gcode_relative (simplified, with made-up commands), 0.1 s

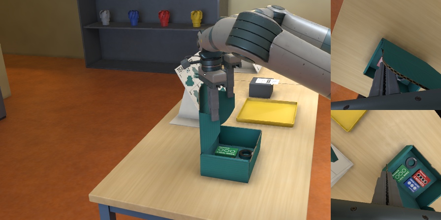R 568 -108 993, -4 0 -100, -57 82 2, 2. L 572 119 993, -5 0 -100, 60 -80 -3, 2. Base. Camera 282 1271 1511, 35 -86 -38, -93 -35 -5

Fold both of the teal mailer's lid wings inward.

T1 G91 G1 X-0.6 Y0.7 Z0.1 A0.0 B0.0 C-1.6 S3.5
T2 G91 G1 X2.0 Y-2.3 Z0.0 A0.1 B-0.2 C3.3 S4.0
